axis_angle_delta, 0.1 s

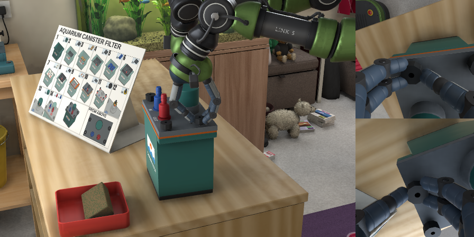R 667 -109 207, 6 12 -99, 5 99 12, 13, tips 0 -15 143, 12 15 145, -12 15 146. L 639 64 208, -13 -3 -99, 99 -10 -13, 12, tips 0 14 142, 12 -16 145, -12 -15 145. Base. Camera 736 1124 672, -5 -91 -40, -100 6 -2

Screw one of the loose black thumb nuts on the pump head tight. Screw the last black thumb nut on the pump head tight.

right position: -0.2 0.0 0.1; rotation: -0.02 0.43 0.90 1.0; gripper: 0.0; thumb: 0.0 0.8 -0.3; index: 0.0 -0.7 -0.3; middle: 0.0 -0.8 -0.3
left position: 0.1 0.1 0.0; rotation: -0.24 -0.33 0.91 1.1; gripper: 0.0; thumb: 0.0 -0.9 -0.5; index: 0.0 0.9 -0.4; middle: 0.0 0.9 -0.4
base: 0.0 0.0 0.0
